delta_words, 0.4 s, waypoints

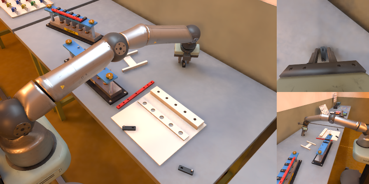R 223 766 959, 3 93 37, 100 0 -8, 30. Camera 782, 0 72 70, 100 1 0

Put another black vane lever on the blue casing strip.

R right 0 tipaway 0 close 30
